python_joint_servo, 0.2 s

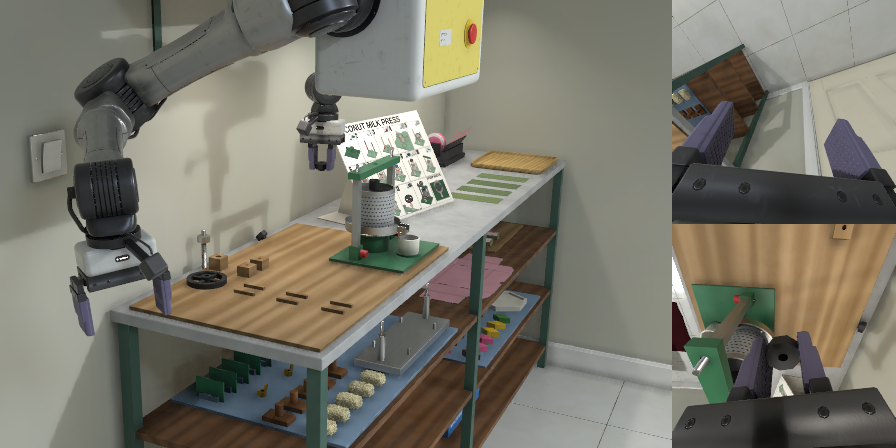R joints 41 74 -74 118 65 -67 -58, 353 -379 243, -1 4 -100, 97 25 0, 29. L joints 65 3 119 120 121 83 16, 168 516 228, -3 -9 -100, 53 84 -9, 94. Torso joints 631. Base. Camera -572 1347 668, 44 -85 -28, -89 -46 2
right.servo_j([0.713, 1.298, -1.292, 2.066, 1.136, -1.176, -1.013])
right.gripper.move(0.029)
left.servo_j([1.138, 0.050, 2.084, 2.102, 2.111, 1.454, 0.271])
left.gripper.move(0.094)
torso.move(0.631)
base.move(0.000, 0.000, 0.000)

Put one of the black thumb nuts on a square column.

right.servo_j([0.711, 1.421, -1.299, 2.186, 1.179, -1.164, -1.271])
right.gripper.move(0.019)
